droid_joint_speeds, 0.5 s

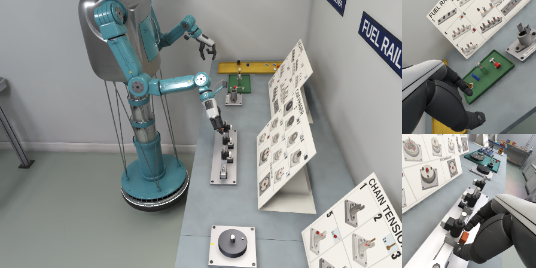R joints 17 12 -3 85 -27 -82 98, 497 -411 937, 35 -2 -94, 0 -100 3, 17, tips 15 25 125, 15 70 125, 7 44 68. L joints 5 12 -20 128 -2 -92 23, 396 168 1024, 1 0 -100, -100 0 -1, 21, tips 15 -22 124, 15 -72 125, 6 -43 74. Torso joints 472. Base. Camera 567 -1508 1704, -12 80 -58, 99 10 -6

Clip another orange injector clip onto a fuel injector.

[-0.12, 0.05, 0.05, 0.49, 0.09, -0.26, -0.25, 0.83, 0.000, 0.003, 0.000, 0.000, 0.000, 0.000, 0.000, -0.002, 0.005, 0.00, 0.00, 0.00, 0.00, 0.00, 0.00, 0.00, 0.78, 0.000, 0.000, 0.000, 0.000, 0.000, 0.000, 0.000, 0.000, 0.000, 0.000, 0.000, 0.000, 0.000]
